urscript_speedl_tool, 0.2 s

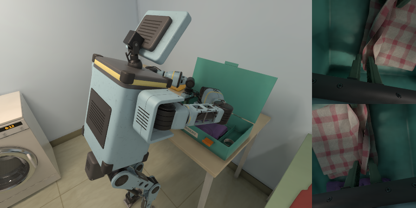R 284 713 937, -23 97 8, 78 13 61, 20. L 228 709 1045, -9 99 -7, -79 -12 -60, 14. Base. Camera 1547, -1 55 84, 100 2 0

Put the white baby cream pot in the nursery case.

speedl(in_tool([-0.004, 0.059, -0.011, -0.09, 0.00, -0.02]), a=5) # right
rq_move(209) # right
speedl(in_tool([-0.001, -0.003, -0.024, 0.07, 0.00, -0.02]), a=5) # left
rq_move(223) # left
set_base([0.000, 0.000, 0.00])
